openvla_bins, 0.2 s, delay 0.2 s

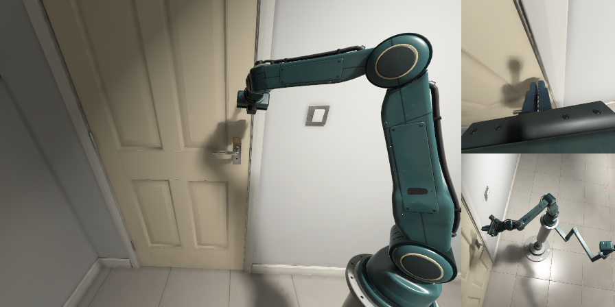R 81 -176 729, 2 14 99, 99 10 -4, 4. Camera 1397, 0 -89 -45

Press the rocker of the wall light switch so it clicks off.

163 133 123 126 129 128 16
